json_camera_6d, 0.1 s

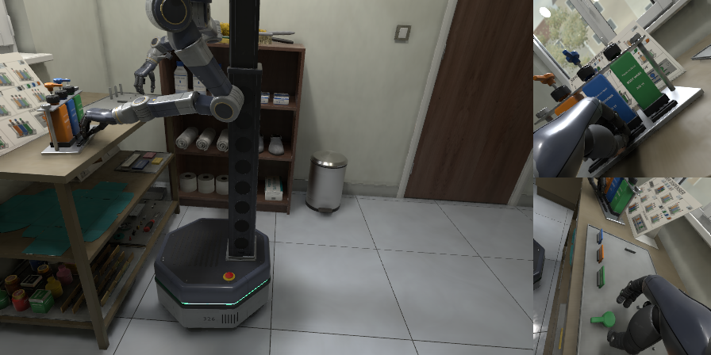R -600 -435 1633, -5 90 44, -57 34 -75, 44, tips 15 17 125, 23 76 126, 7 76 125, -10 40 66, -21 39 60. L -631 -157 1160, -62 70 35, 78 55 28, 0, tips 14 -49 123, 22 -56 126, 3 -51 126, -13 -47 122, -28 -49 109. Base. Camera 1199, 5 -89 -45
{"right": {"position": [-0.600, -0.435, 1.633], "rotation": [0.821, 0.287, -0.494, -0.569, 0.339, -0.749], "gripper": 0.044, "thumb": [0.015, 0.017, 0.125], "index": [0.023, 0.076, 0.126], "middle": [0.007, 0.076, 0.125], "ring": [-0.010, 0.040, 0.066], "little": [-0.021, 0.039, 0.060]}, "left": {"position": [-0.631, -0.157, 1.160], "rotation": [-0.001, -0.449, 0.894, 0.784, 0.554, 0.279], "gripper": 0.000, "thumb": [0.014, -0.049, 0.123], "index": [0.022, -0.056, 0.126], "middle": [0.003, -0.051, 0.126], "ring": [-0.013, -0.047, 0.122], "little": [-0.028, -0.049, 0.109]}, "base": [0.000, 0.000, 0.000]}

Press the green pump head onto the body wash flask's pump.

{"right": {"position": [-0.601, -0.426, 1.637], "rotation": [0.815, 0.293, -0.499, -0.577, 0.343, -0.741], "gripper": 0.044, "thumb": [0.015, 0.017, 0.125], "index": [0.023, 0.076, 0.126], "middle": [0.007, 0.076, 0.126], "ring": [-0.010, 0.040, 0.066], "little": [-0.021, 0.039, 0.060]}, "left": {"position": [-0.634, -0.152, 1.160], "rotation": [-0.005, -0.448, 0.894, 0.787, 0.550, 0.280], "gripper": 0.000, "thumb": [0.015, -0.049, 0.122], "index": [0.021, -0.050, 0.124], "middle": [0.004, -0.048, 0.124], "ring": [-0.013, -0.047, 0.122], "little": [-0.027, -0.049, 0.109]}, "base": [0.000, 0.000, 0.000]}
